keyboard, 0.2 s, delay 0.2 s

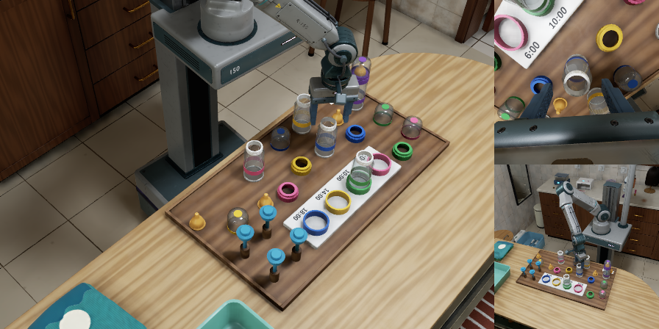R 219 1126 1131, 0 100 0, -99 0 -11, 71. Base. Camera 1260, 1 76 65, 100 -1 0

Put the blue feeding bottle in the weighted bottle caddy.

> d1 f17 x11
